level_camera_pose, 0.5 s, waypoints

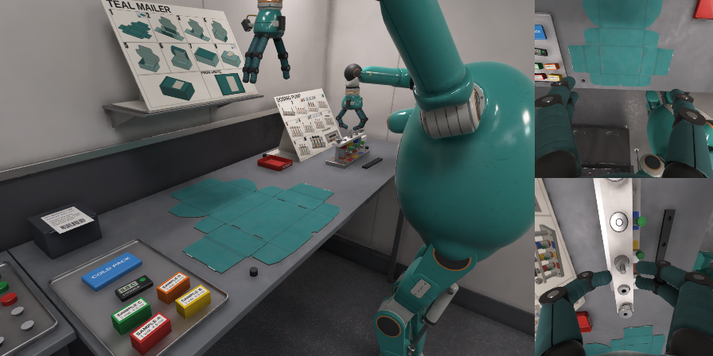R 365 327 1350, 6 100 -4, 78 -7 -62, 29, tips 0 -24 129, 12 22 131, -12 22 131. L 5 64 841, -1 100 0, 63 1 78, 126, tips 0 75 145, 12 -74 147, -12 -74 147. Base. Camera 461, 0 38 92, 100 0 0
R591582588506600496578493438029t500500500i500500500m500500500 L501516460499600500563501578126t500500500i500500500m500500500 B500500500

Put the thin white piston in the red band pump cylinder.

R601579607505600496578493438033t500498500i500502499m500503499 L501516460500600500563500578126
